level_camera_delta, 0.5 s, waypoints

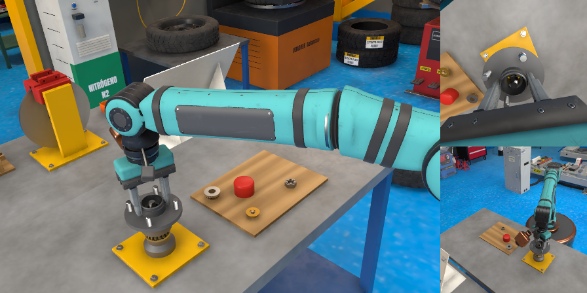R -183 554 704, 0 100 0, -87 0 -49, 52. Camera 689, -4 51 86, 100 7 0

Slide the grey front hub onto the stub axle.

R499519500500500500490
